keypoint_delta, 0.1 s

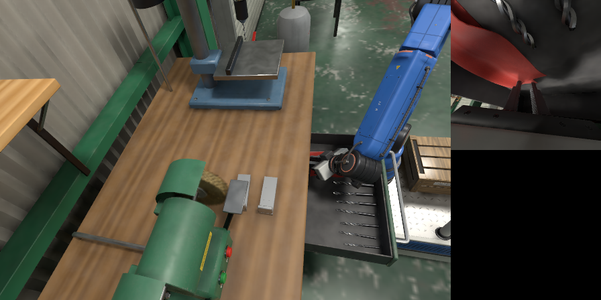R 165 877 596, -36 70 62, -84 4 -54, 25. Camera 895, -15 77 62, 98 20 0

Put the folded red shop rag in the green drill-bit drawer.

R497503499500499500508501505
